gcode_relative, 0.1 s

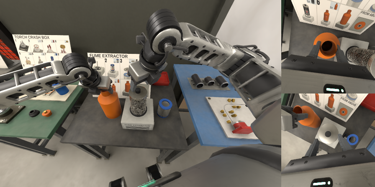R 385 -107 277, 36 12 -93, 32 -95 0, 63. L 486 44 190, 40 -16 -90, -38 -92 0, 48. Base. Head -17 47. Camera 116 -24 524, 66 -20 -73, -30 -95 0

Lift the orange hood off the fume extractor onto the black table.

T2 G91 G1 X0.0 Y0.0 Z0.0 A0.0 B0.0 C0.0 S71.7
